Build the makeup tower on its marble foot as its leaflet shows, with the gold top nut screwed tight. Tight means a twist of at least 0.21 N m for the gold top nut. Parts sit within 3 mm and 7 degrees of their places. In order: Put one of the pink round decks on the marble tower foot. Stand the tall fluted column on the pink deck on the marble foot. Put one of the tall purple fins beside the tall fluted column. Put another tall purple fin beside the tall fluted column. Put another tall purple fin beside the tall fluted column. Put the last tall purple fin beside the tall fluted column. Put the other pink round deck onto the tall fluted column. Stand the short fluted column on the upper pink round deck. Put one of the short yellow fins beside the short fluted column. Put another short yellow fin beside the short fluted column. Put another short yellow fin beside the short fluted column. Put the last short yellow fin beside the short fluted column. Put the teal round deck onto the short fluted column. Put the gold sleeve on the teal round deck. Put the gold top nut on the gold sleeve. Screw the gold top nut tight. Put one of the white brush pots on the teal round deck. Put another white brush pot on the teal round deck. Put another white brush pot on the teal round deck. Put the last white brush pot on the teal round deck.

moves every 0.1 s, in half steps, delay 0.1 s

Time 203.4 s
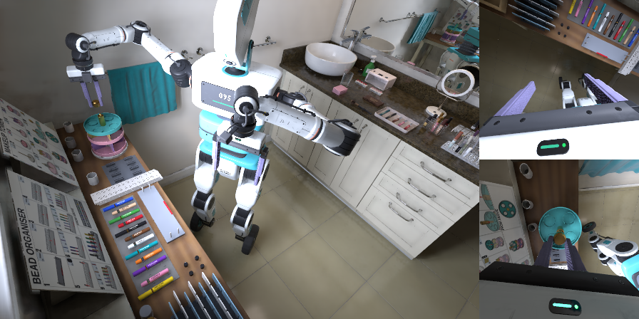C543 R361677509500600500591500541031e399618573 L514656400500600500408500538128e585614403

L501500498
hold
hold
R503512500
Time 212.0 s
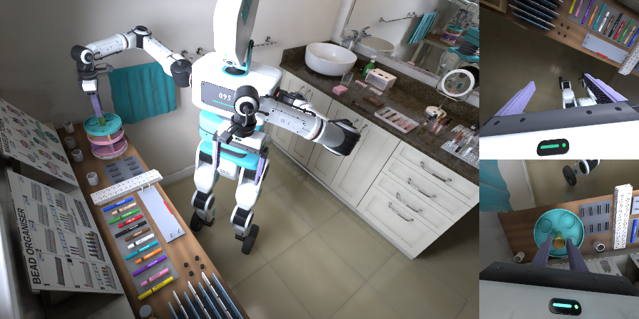C543 R361689511500600500533500406031e400623575 L514656399500600500408500538128e585614403

R500500500500502500500
R500500500500524500500
R500500500500552500500
R500500500500576500500
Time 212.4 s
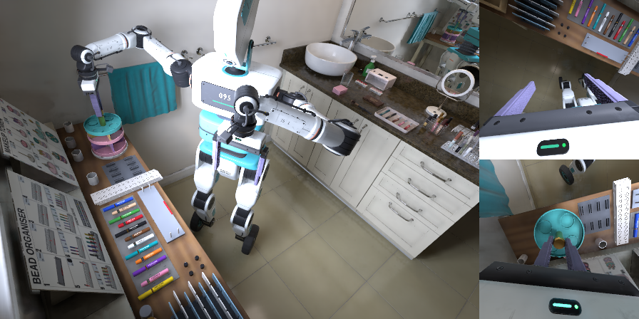C543 R361689511500600500514500401031e400623575 L514656399500600500408500538128e585614403

R500500500500590500500e502498501
R500500500500596500500
R500500500500598500500
R500500500500600500500
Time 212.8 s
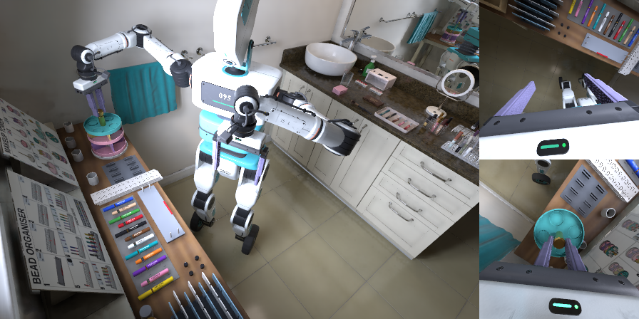C543 R361689511500600500453500412031e400622575 L514656399500600500408500538128e585614403

R500500500501600498500e500496500
R500500500501598498500
R500500500500598500500
R500500500500598500500e500494497
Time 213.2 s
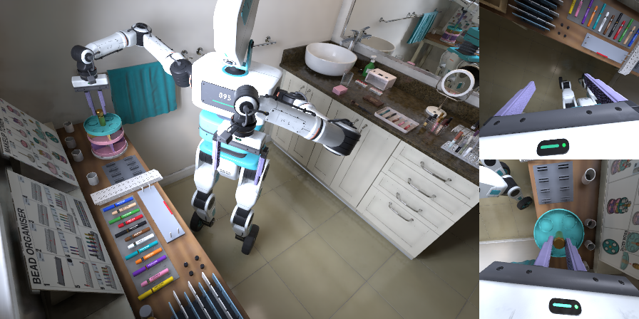C543 R361689511500600500405500468031e400620575 L514656400500600500408500538128e585614403

R500500500501598498500
R500500500500600500500
R500500500500600500500
R500500500500598500500e500496497
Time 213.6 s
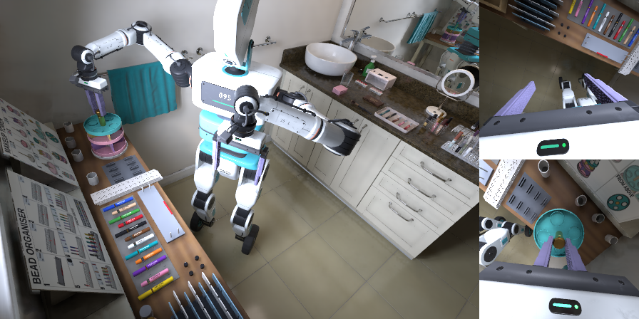C543 R361689511500600500414500551031e401617574 L514656399500600500408500538128e585614403

R500500500500598500500
R500500500500598500500
R501500498500598500500
R501500498500600500500e500492497
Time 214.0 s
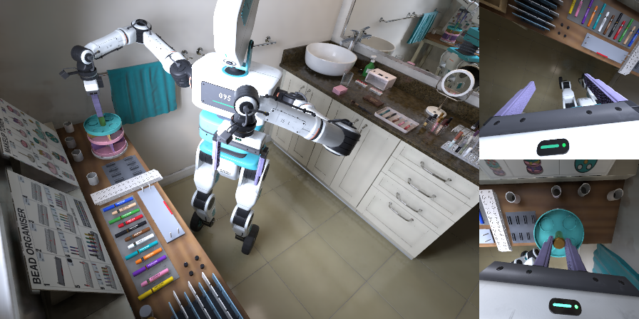C543 R361689511500600500464500593031e401616574 L514656399500600500408500538128e585614403

R501500498500600500500
R501500498500598500500
R501500498500598500500e503492500
R501500498500598500500
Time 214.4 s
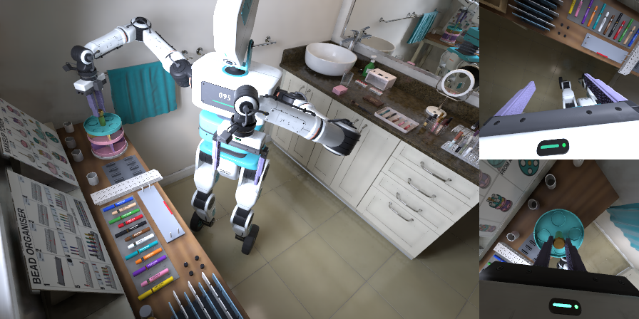C543 R361689511500600500538500592031e401614573 L514656400500600500408500538128e585614403

R501500498500598500500
R501500498500598500500e503490500
R501500498500598500500
R501500498500598500500
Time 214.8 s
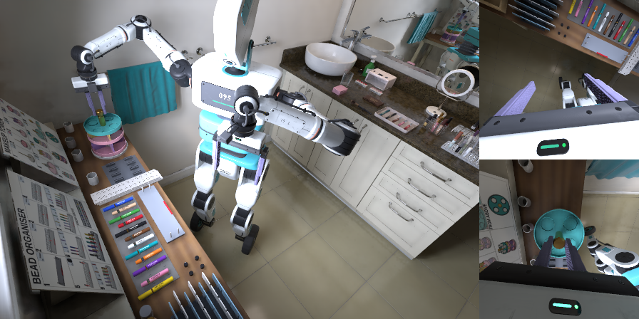C543 R361689511500600500591500541031e402612573 L514656399500600500408500538128e585614403

R501500498500596500500
R501500498500566500500
hold
R501500498500504500500
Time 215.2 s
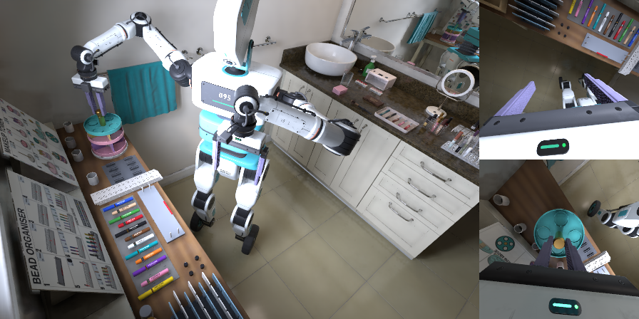C543 R361689511500600500599500485031e402608572 L514656399500600500408500538128e585614403

hold
R501500498500498500515
R501500498500498500509
hold
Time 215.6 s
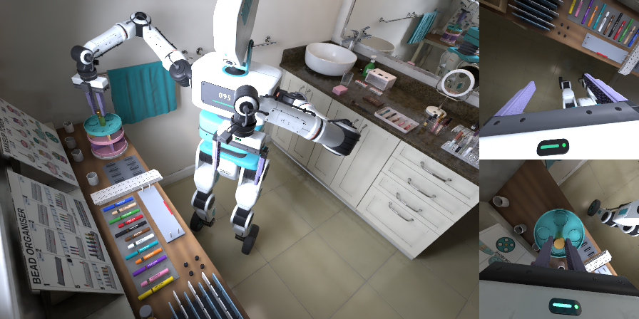C543 R361689511500600500599500484033e402608572 L514656400500600500408500538128e585614403

hold
R499500502
hold
R500500500500498500500
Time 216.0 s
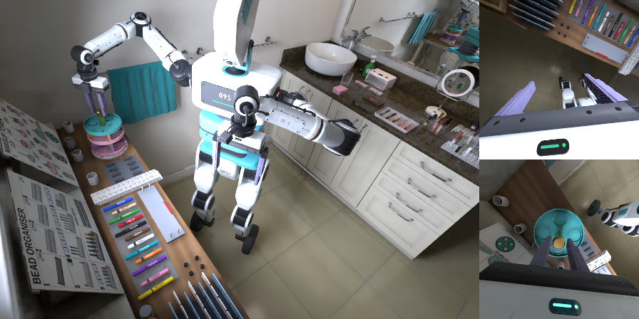C543 R361689511500600500599500485040e402608572 L514656399500600500408500538128e585614403

R500500500500474500500e499512504
R500500500500444500500
R500500500500418500500
R500500500500402500500
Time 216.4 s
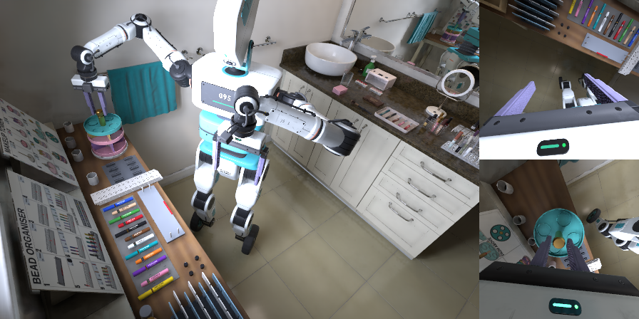C543 R361689511500600500599500514040e402610572 L514656399500600500408500538128e585614403

R500500500500394500500
R499500502500392500500e498516506
R500500500500394500500
R500500500500394500500
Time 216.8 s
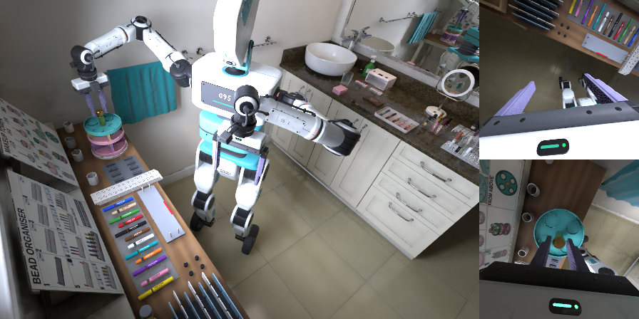C543 R361689511500600500550500587040e401613573 L514656399500600500408500538128e585614403

R500500500500392500500e499516507
R500500500500392500500
R500500500500394500500
R500500500500394500500
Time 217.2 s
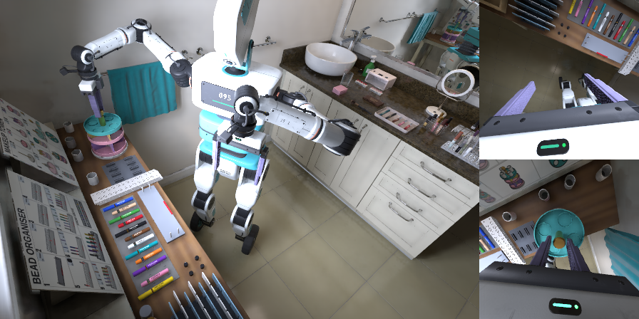C543 R361689511500600500479500598040e401616574 L514656399500600500408500538128e585614403

R500500500500394500500e499514504
R500500500500392500500
R500500500498392499500
R500500500500394500500
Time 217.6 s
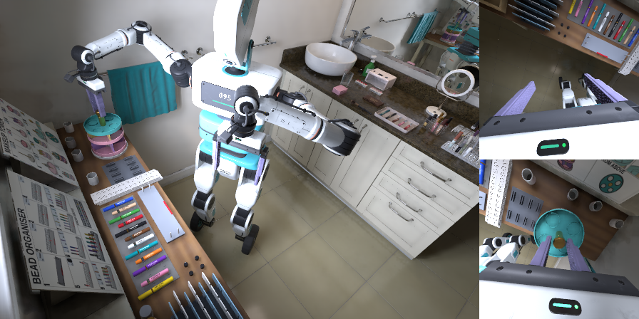C543 R361689511500600500414500551040e401618574 L514656399500600500408500538128e585614403

R500500500500394500500e497512500
R500500500500394500500
R500500500500394500500
R500500500500392500500
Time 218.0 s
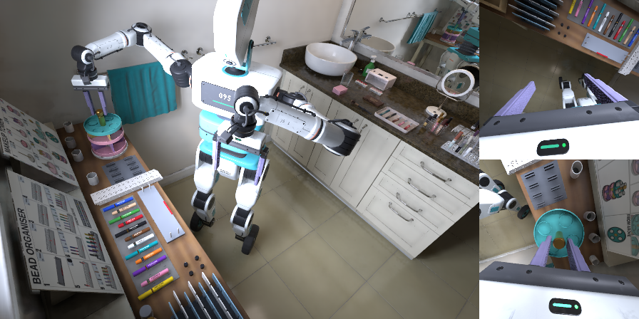C543 R361689511500600500404500472040e400620575 L514656399500600500408500538128e585614403

R500500500500392500500e497512500
R500500500500394500500
R500500500500394500500
R500500500500392500500
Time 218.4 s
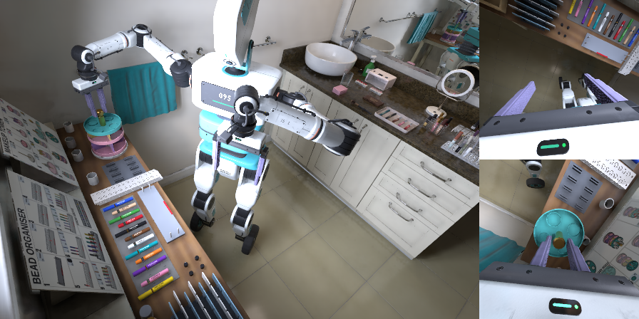C543 R361689511500600500455500411040e400622575 L514656399500600500408500538128e585614403

R500500500500392500500e497512500
R500500500500396500500
R500502500502430501500
R500500500502474501500
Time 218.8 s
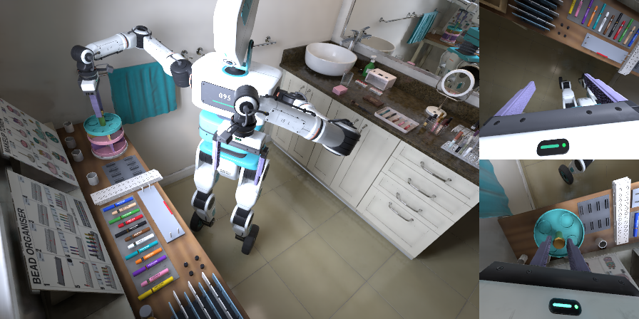C543 R361689511500600500531500405040e400623575 L514656399500600500408500538128e585614403

hold
hold
R500500500500500500460
hold
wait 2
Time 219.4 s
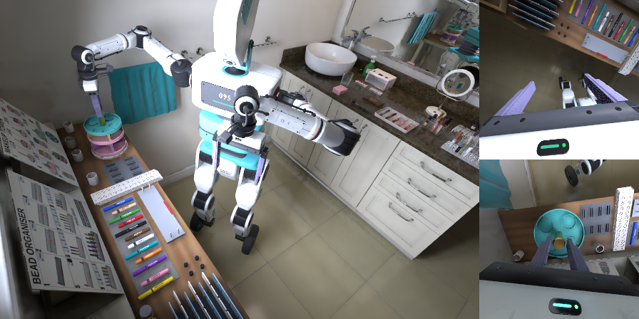C543 R361689511500600500536500407040e400623575 L514656399500600500408500538128e585614403

hold
hold
R500500500500502500500
R500500500500524500500
R500500500500554500500
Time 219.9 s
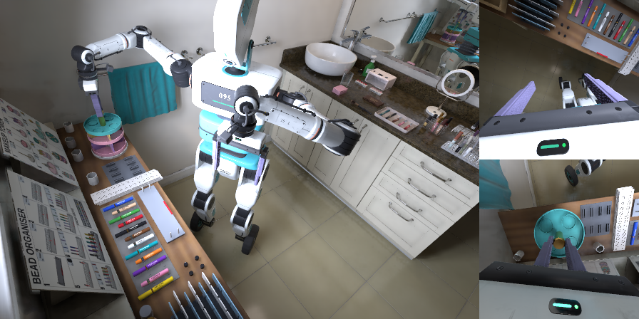C543 R361689511500600500536500407030e400623575 L514656399500600500408500538128e585614403

R500500500500578500500
R500500500500592500500e500500500
R500500500500596500500
R500500500500598500500
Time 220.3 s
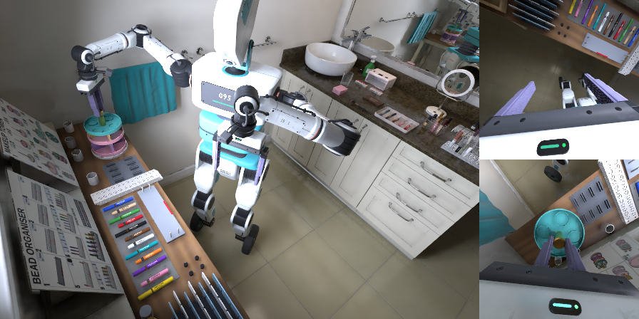C543 R361689511500600500482500402030e400622575 L515656399500600500408500538128e585614403

R500500500500600500500
R500500500500600500500e502496501
R500500500500598500500
R500500500500598500500
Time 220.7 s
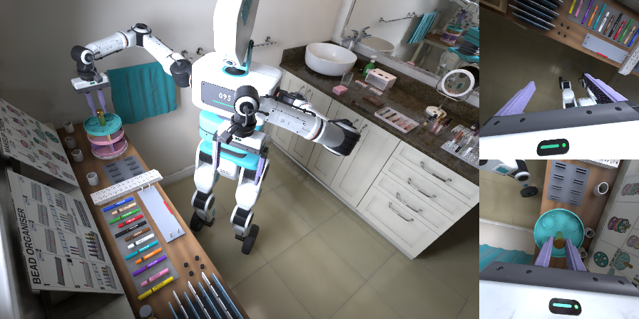C543 R361689511500600500419500442030e400621575 L514656399500600500408500538128e585614403

R500500500500600500500
R500500500500600500500e503496503
R500500500500600500500
R500500500500598500500
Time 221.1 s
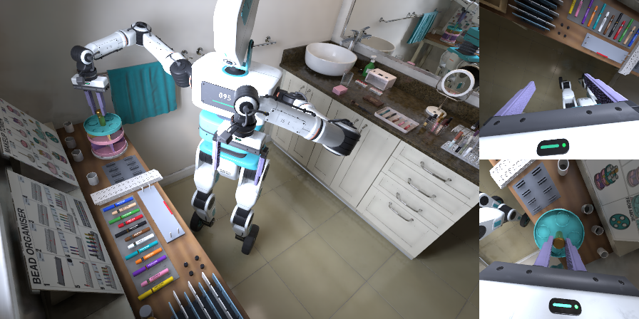C543 R361689511500600500401500514030e400619575 L514656399500600500408500538128e585614403

R502500501500598500500
R502500501500600500500e501494498
R502502501500600500500
R503502500500598500500
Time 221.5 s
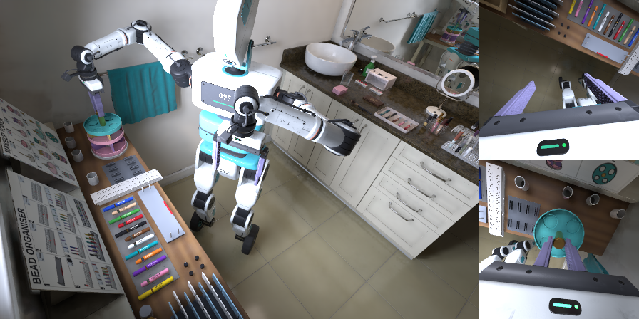C543 R361689511500600500438500579030e401617574 L514656399500600500408500538128e585614403

R503500500500598500500e501492498
R503500500500598500500
R503500500500600500500
R503500500500600500500
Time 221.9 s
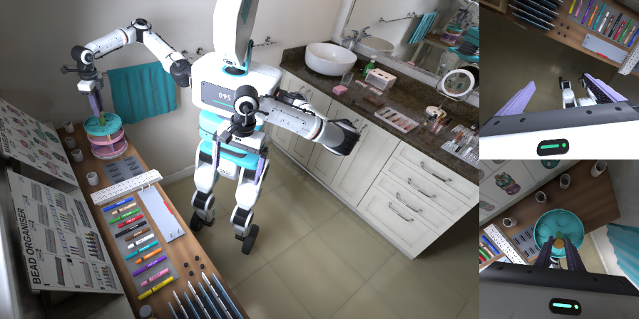C543 R361689511500600500509500600030e401615574 L514656399500600500408500538128e585614403

R501500498501598498500e500494497
R501502498501598498500
R501502498500600500500
R501502498500600500500
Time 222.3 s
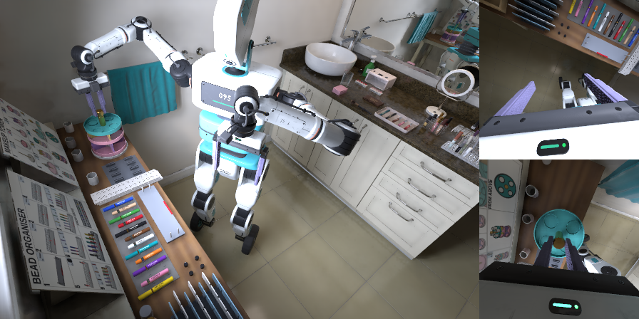C543 R361689511500600500576500565030e401613573 L514656400500600500408500538128e585614403

R501502498500598500500e501490496
R501500498500596500500
R501500498500564500500
R501500498500524500500
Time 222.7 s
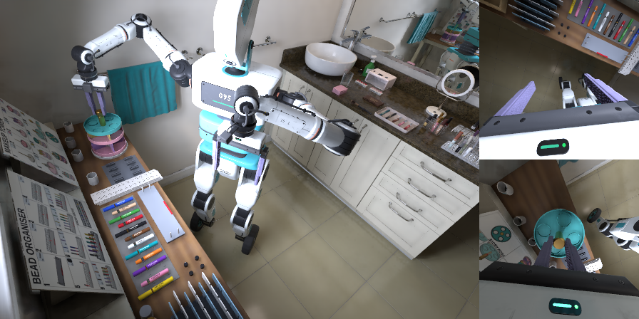C543 R361689511500600500600500496030e402609572 L514656400500600500408500538128e585614403

hold
hold
R501500498500500500514
R501500498500500500510
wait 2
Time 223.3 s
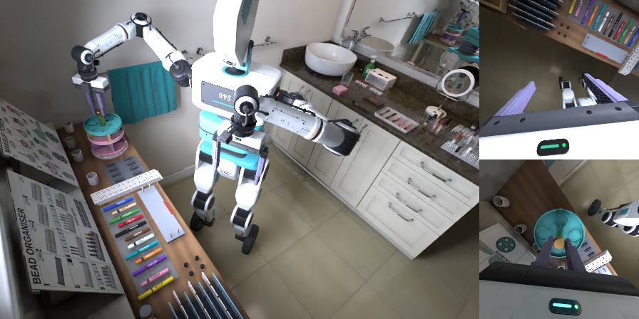C543 R361689511500600500599500484030e402609572 L514656400500600500408500538128e585614403

hold
hold
R499500502500488500500
R499500502500458500500
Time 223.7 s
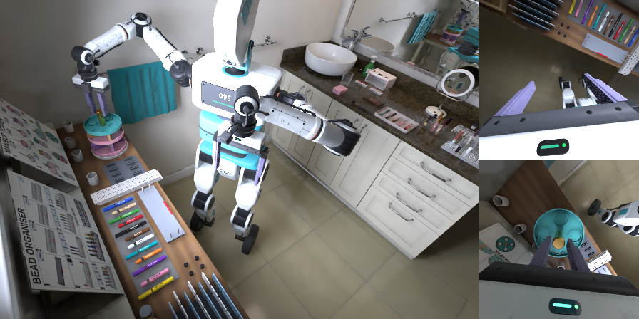C543 R361689510500600500599500484040e402609572 L515656399500600500408500538128e585614403

R500500500500428500500e495516503
R500500500500408500500
R498500499500398500500
R500502500500394500500
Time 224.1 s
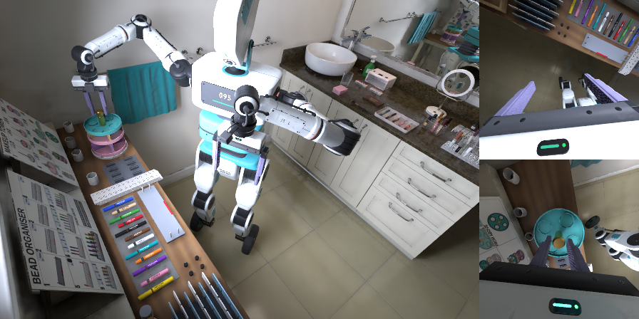C543 R361689511500600500594500533040e402611573 L514656399500600500408500538128e585614403

R500502500500394500500e496516502
R500500500500392500500
R500498500500392500500
R500500500500394500500e497514503
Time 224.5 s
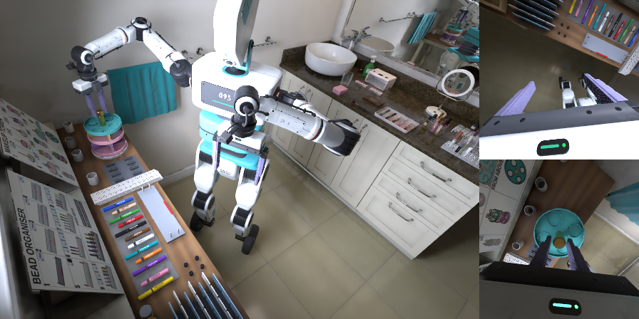C543 R361689511500600500540500592040e401614574 L514656399500600500408500538128e585614403

R500500500500394500500
R500500500500394500500
R500500500500392500500e499512504
R500500500500392500500
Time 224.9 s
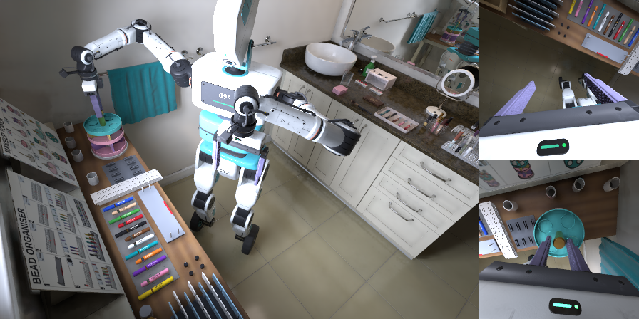C543 R361689511500600500460500592040e401616574 L514656399500600500408500538128e585614403

R500500500500394500500
R500500500500394500500
R500500500500394500500e497514500
R500500500500394500500
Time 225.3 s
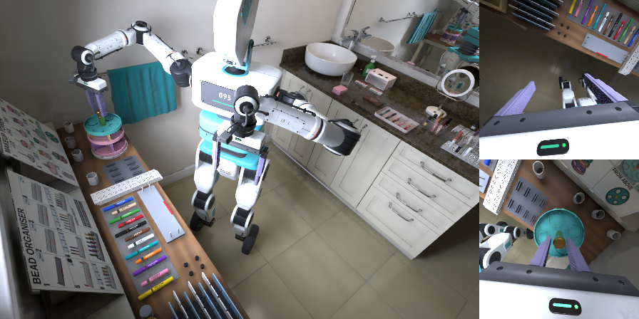C543 R361689511500600500405500533040e400618574 L514656399500600500408500538128e585614403

R500500500498392499500
R500500500500392500500
R499500502500394500500e497512500
R500500500500394500500
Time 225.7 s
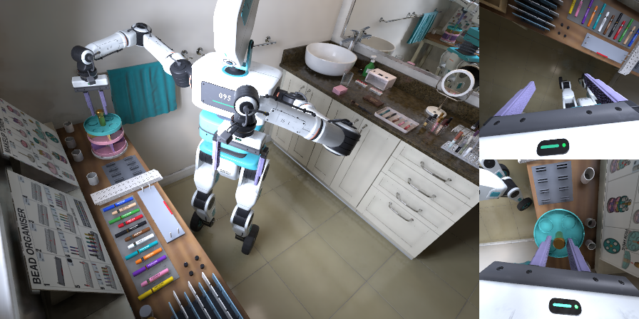C543 R361689510500600500412500453040e400620575 L514656399500600500408500538128e585614403

R500500500500392500500
R500500500500392500500
R500500500500394500500e495510496
R500500500500394500500
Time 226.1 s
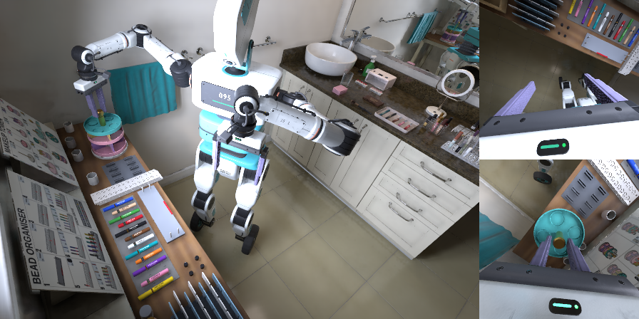C543 R361689511500600500475500403040e400622575 L514656399500600500408500538128e585614403

R500500500500410500500
R500500500500452500500
hold
hold
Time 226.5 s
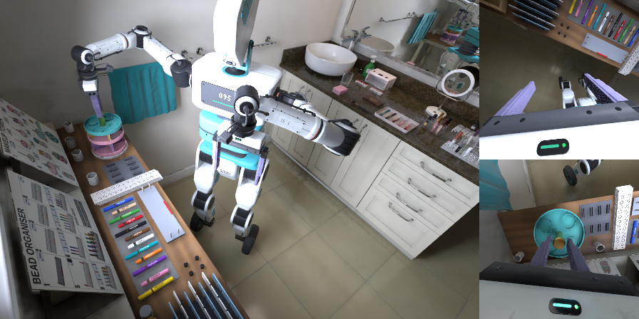C543 R361689511500600500536499407040e400623575 L514656399500600500408500538128e585614403

R500500500502500501460
hold
hold
hold
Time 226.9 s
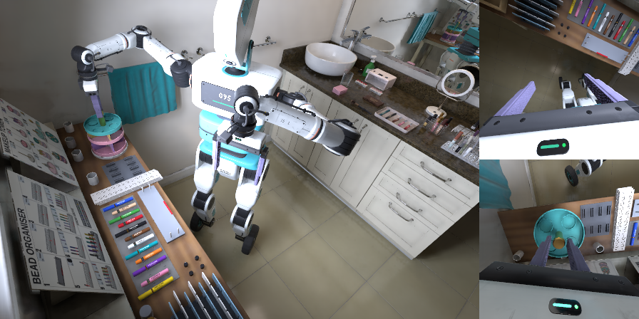C543 R361689511500600500537500407040e400623575 L514656399500600500408500538128e585614403

hold
hold
hold
hold
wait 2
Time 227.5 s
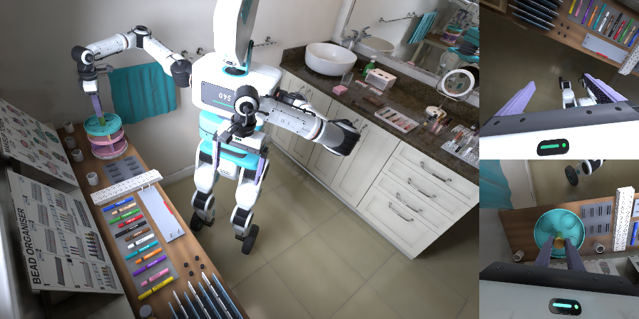C543 R361689511500600500536500407030e400623575 L514656399500600500408500538128e585614403

R500500500498502499500
R500500500498524499500
R500500500500554500500e498502499
R501500498500578500500
R501500498498592499500
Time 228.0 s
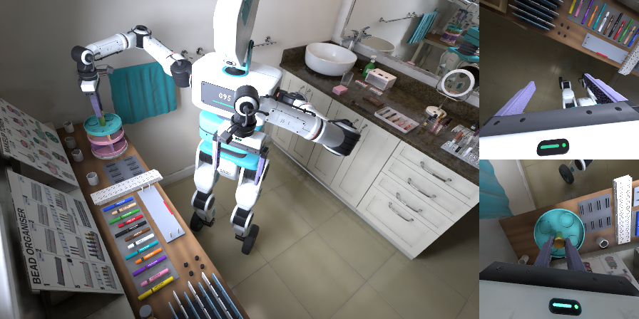C543 R361689511500600500517500401030e400623575 L514656399500600500408500538128e585614403

R500500500500596500500
R500500500500598500500e502496501
R500500500500600500500
R500500500500600500500
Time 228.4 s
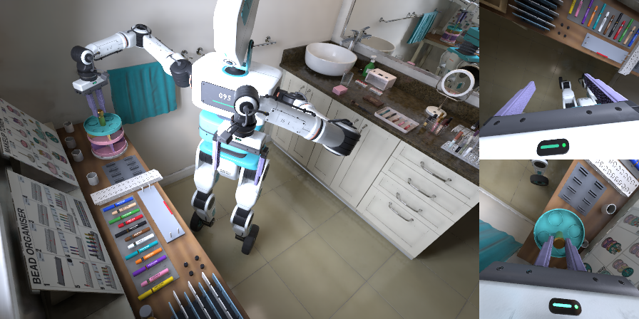C543 R361689511500600500447500415030e400622575 L514656399500600500408500538128e585614403

R500500500500600500500e503496503
R500500500500598500500
R500500500500598500500
R500500500500600500500
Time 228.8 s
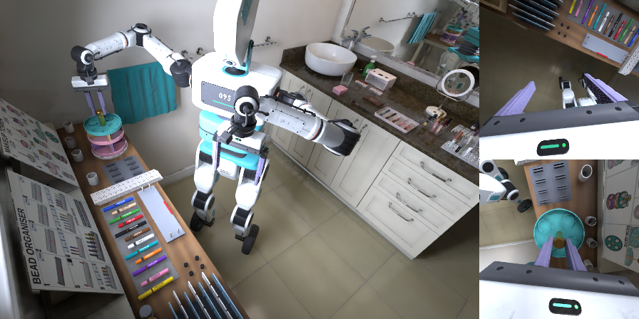C543 R361689511500600500401500485030e400620575 L514656399500600500408500538128e585614403

R500500500500600500500e502496501
R500500500500600500500
R500500500500598500500
R500500500500598500500
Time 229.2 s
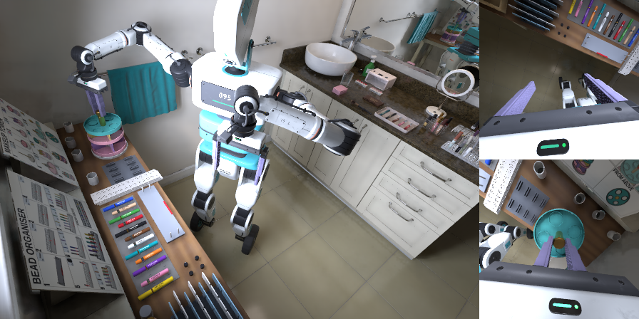C543 R361689511500600500418500558030e400618574 L514656400500600500408500538128e585614403

R500500500500600500500e501494498
R500500500500600500500
R501500498500600500500
R501500498500600500500
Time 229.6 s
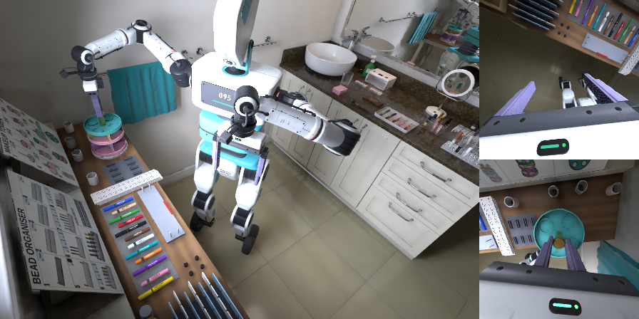C543 R361689511500600500472500596030e401616574 L514656399500600500408500538128e585614403

R501500498501598498500e500494497
R500500500501598498500
R500500500500600500500
R501500498500600500500e501492498
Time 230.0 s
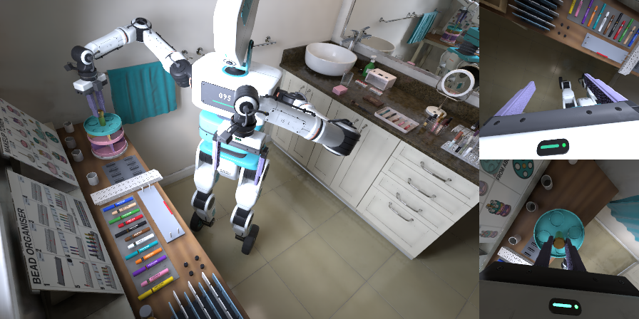C543 R361689511500600500546500589030e401614574 L514656400500600500408500538128e585614403

R501500498501598498500
R501500498501598498500
R501500498501600498500
R501500498501598498500e501488496
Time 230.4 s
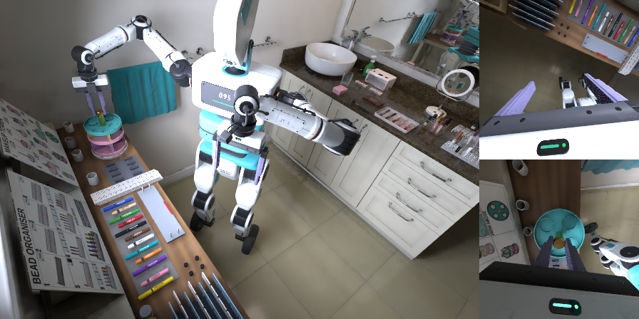C543 R361690511500600500597500523030e402610573 L514656400500600500408500538128e585614403

R501500498501564498500
R501500498500524500500
hold
hold
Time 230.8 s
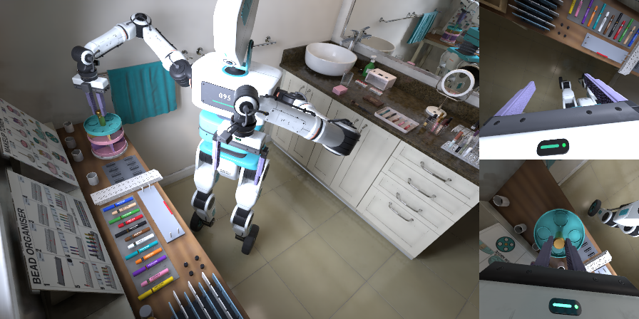C543 R361690511500600500599500484030e402609572 L514656400500600500408500538128e585614403

R501500498500500500514
R501500498500500500510
hold
hold
hold
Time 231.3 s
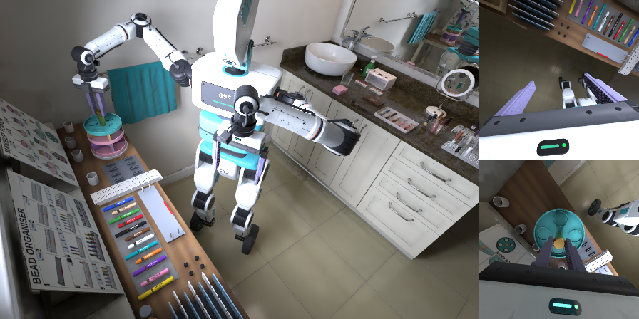C543 R361690511500600500599500483036e402609572 L514656400500600500408500538128e585614403

hold
R499500502500496500500
R499500502500472500500
R499500502500442500500
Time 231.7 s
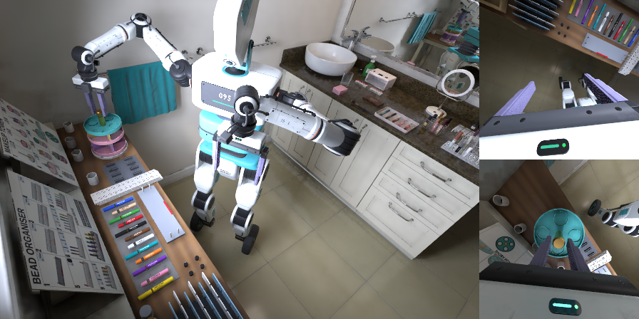C543 R361690510500600500600500493040e402609572 L514656399500600500408500538128e585614403

R500500500500418500500
R500500500500402500500e496518505
R500500500500396500500
R500500500500394500500
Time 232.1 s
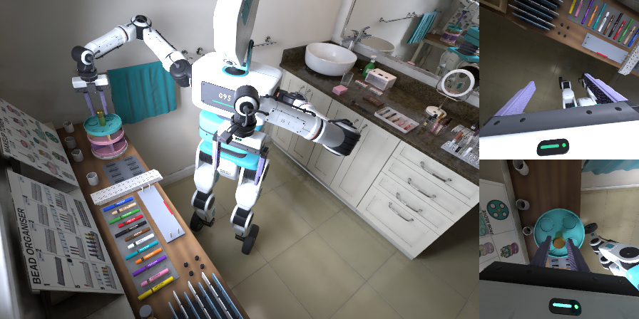C543 R361690511500600500580500559040e402612573 L514656399500600500408500538128e585614403

R500500500500392500500
R500500500500392500500e494518501
R500500500500394500500
R500500500500394500500
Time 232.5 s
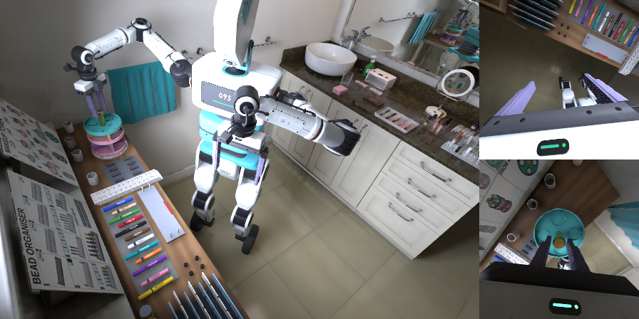C543 R361690511500600500521500598040e401615574 L514656399500600500408500538128e585614403

R500500500500392500500
R500500500500392500500e497514503
R500500500500394500500
R500500500500394500500
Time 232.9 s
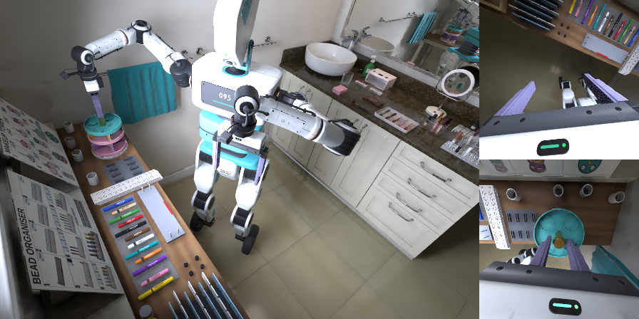C543 R361689511500600500442500582040e401617574 L514656399500600500408500538128e585614403

R500500500500394500500
R500500500500394500500e497512500
R500500500500392500500
R500500500500392500500
